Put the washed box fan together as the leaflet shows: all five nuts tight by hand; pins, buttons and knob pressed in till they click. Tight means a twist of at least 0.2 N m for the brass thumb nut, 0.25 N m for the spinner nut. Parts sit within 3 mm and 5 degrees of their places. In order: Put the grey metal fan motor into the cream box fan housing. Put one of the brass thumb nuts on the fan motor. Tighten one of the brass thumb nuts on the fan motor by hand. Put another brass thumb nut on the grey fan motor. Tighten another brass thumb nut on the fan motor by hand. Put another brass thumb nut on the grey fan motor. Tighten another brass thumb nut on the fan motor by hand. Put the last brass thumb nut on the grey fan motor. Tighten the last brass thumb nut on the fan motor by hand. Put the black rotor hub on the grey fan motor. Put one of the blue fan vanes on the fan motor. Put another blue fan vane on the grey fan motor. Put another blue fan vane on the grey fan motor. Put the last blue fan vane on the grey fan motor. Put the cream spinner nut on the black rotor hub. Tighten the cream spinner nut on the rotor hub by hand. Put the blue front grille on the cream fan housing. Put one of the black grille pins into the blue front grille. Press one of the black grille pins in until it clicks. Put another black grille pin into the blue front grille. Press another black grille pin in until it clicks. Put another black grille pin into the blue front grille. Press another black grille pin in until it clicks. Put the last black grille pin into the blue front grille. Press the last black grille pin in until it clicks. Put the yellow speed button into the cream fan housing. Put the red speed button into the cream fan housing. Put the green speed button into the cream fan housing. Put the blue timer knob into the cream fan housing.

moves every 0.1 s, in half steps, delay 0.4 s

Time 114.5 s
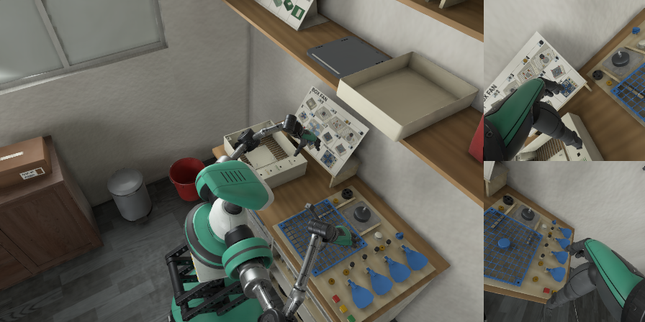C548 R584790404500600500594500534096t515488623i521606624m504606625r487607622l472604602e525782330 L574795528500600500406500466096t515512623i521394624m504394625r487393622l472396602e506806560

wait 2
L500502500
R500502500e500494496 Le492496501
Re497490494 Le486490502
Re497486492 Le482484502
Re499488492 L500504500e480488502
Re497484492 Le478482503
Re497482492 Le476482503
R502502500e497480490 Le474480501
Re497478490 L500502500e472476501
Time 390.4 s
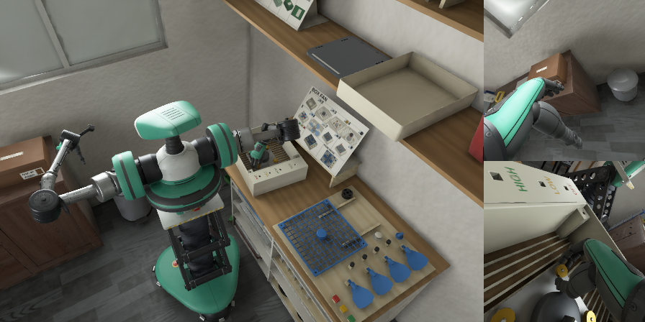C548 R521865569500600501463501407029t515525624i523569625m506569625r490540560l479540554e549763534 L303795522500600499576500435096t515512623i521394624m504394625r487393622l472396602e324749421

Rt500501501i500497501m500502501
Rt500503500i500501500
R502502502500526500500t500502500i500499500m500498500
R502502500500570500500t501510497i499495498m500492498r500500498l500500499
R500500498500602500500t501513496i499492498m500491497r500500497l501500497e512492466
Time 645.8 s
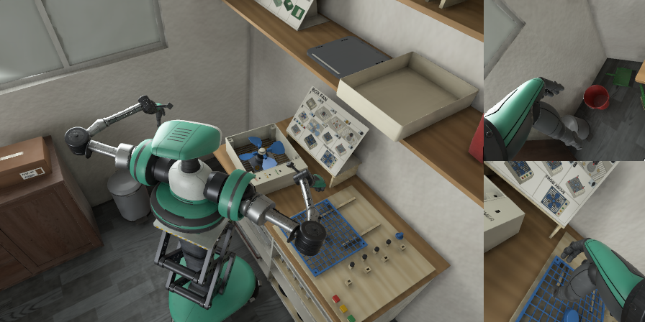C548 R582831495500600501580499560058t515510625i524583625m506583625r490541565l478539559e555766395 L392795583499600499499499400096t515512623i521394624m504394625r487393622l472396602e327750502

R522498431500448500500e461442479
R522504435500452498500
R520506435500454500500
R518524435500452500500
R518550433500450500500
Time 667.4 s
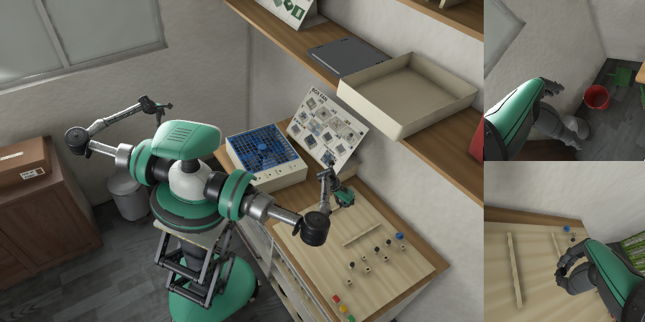C548 R610829482500600500599500486011t515532624i524558625m506559625r490543556l478542551e561762406 L392795583499600500499500400096t515512623i521394624m504394625r487393622l472396602e327749502

R448500617502446500500
R446498615502446500500
R446498615502446500500
R448498617502446500500e513520575
R448498617502446500500e510516579
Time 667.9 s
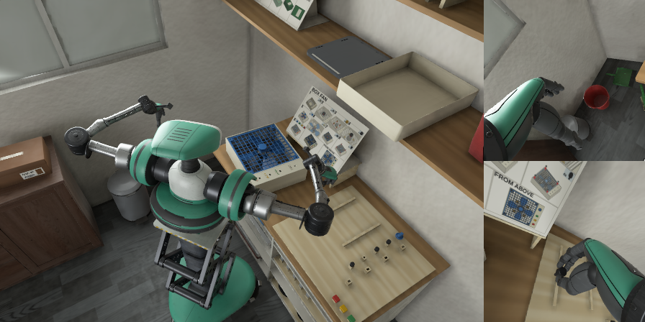C548 R596829514500600500593500535011t515532624i524558625m506559625r490543556l478542551e568768420 L392795583499600500499500400096t515512623i521394624m504394625r487393622l472396602e327749502

R448498617502444500500
R448500615502446500500
R453504608502450500500i498493497
R459510594502456500500
R475524559502474500500
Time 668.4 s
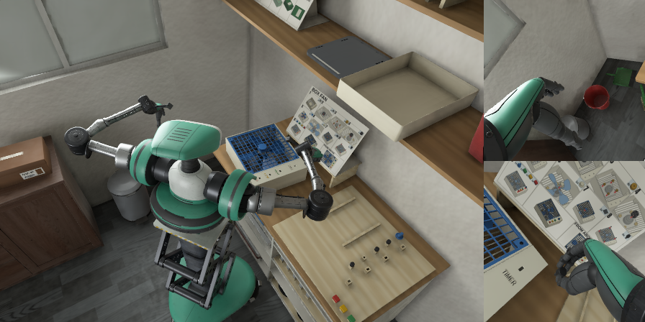C548 R579829549500600500560500580011t515532624i524558625m506559625r490543556l478542551e571774441 L392795583499600500499500400096t515512623i521394624m504394625r487393622l472396602e327750502

R491534525502490502500
R500526504
R502508498502500500500t501508498i500496498m500496498
hold
R500500500i499496499
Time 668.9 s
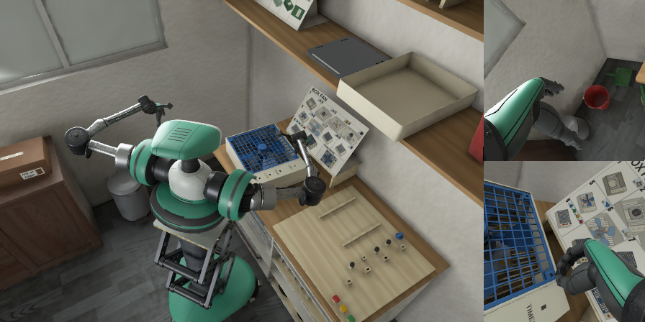C548 R572835566499600500537500593011t515532624i523558625m506559625r490543556l478542551e568779458 L392795583499600500499500400096t515512623i521394624m504394625r487393622l472396602e327750502

hold
R502504502
R504508502
R504508500
R502506500
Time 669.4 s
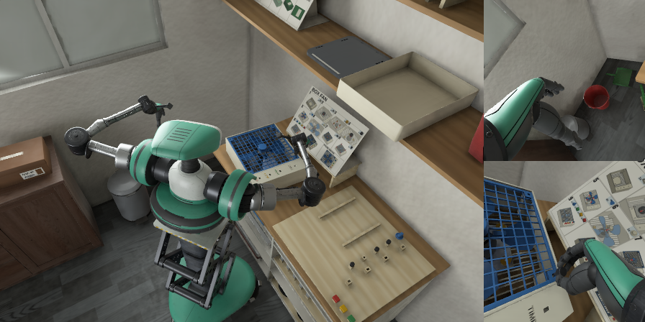C548 R572835565500600501537499593012t515532624i524558625m506559625r490543556l478542551e568780458 L392795583499600500499500400096t515512623i521394624m504394625r487393622l472396602e327750502

R500506500
R500506500
R500504500
R500504500
R500504500
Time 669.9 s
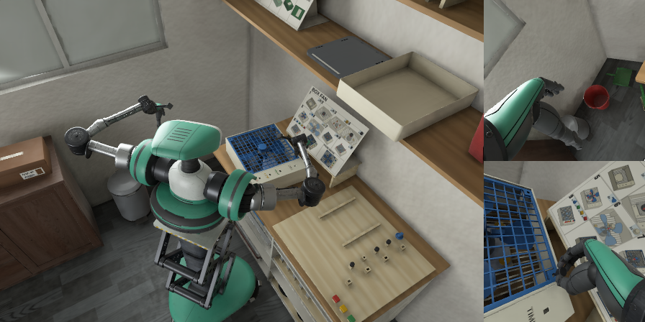C548 R572837566500600501537499593012t515532624i523558625m506559625r490543556l478542551e568780458 L392795583499600500499500400096t515512623i521394624m504394625r487393622l472396602e327750502

R500506500
R500506500
R500506500
R500506500
R500506498
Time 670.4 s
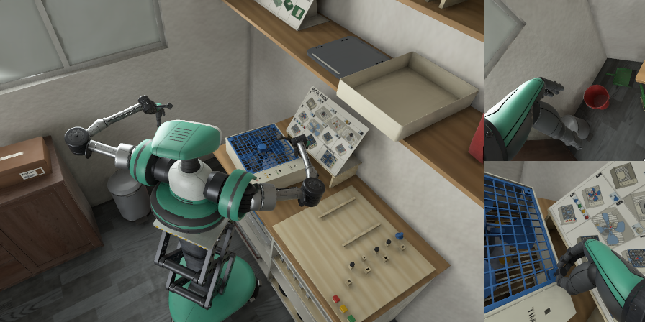C548 R572839566500600501537499593012t515532624i523558625m506559625r490543556l478542551e568781458 L392795583499600500499500400096t515512623i521394624m504394625r487393622l472396602e327750502

R500504498
R500504500
R500506500
R500508500
R500508500
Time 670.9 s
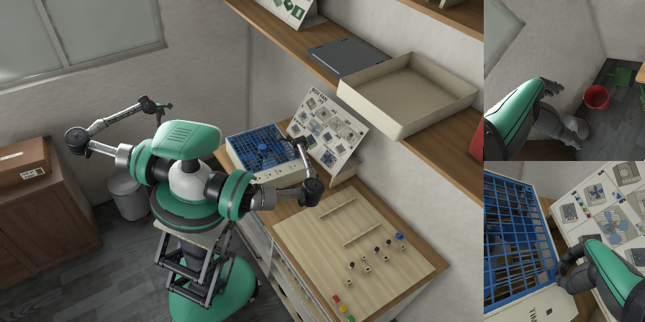C548 R572840566500600501537499593012t515532624i523558625m506559625r490543556l478542551e567781458 L392795583499600500499500400096t515512623i521394624m504394625r487393622l472396602e327750502

R500506500
R500504500
hold
hold
Rt500508498m500496499
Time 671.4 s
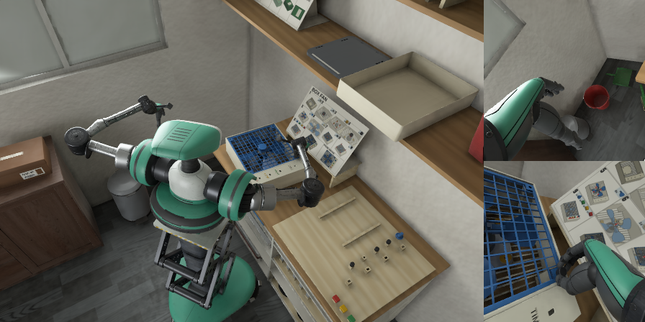C548 R572842566500600501537499593012t515532624i523558625m506559625r490543556l478542551e567782458 L392795583499600500499500400096t515512623i521394624m504394625r487393622l472396602e327750502

Rt500503499i500498499m500498499
Rt500499500i500501500m500500499
Rm500501500
Rt500499500i500502500m500502500
Rt500498500i500503500m500503500
Rt500496500i500504500m500504500
